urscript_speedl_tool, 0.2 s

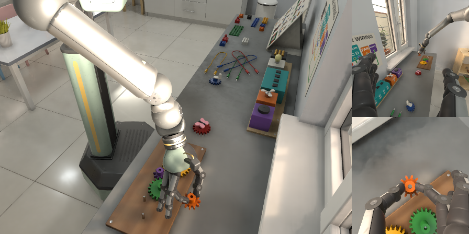R 40 626 409, 26 86 -44, -83 -3 -56, 15, tips 0 -18 145, 23 84 142, 0 15 146, -23 85 143. L 177 302 1234, -1 7 -100, -99 12 1, 126, tips 0 76 145, 23 -74 147, 0 -74 147, -23 -74 147. Camera 714, 0 65 76, 100 0 0

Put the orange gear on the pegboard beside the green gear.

speedl(in_tool([-0.154, 0.152, -0.086, -0.03, -0.03, 0.08]), a=5) # right
rq_move(254) # right
set_thumb([0.000, 0.000, 0.000]) # right
set_index([0.000, 0.000, 0.000]) # right
set_middle([0.000, 0.000, 0.000]) # right
set_ring([0.000, 0.000, 0.000]) # right
speedl(in_tool([-0.001, -0.002, 0.001, 0.00, 0.00, 0.00]), a=5) # left
rq_move(0) # left
set_thumb([0.000, 0.000, 0.000]) # left
set_index([0.000, 0.000, 0.000]) # left
set_middle([0.000, 0.000, 0.000]) # left
set_ring([0.000, 0.000, 0.000]) # left
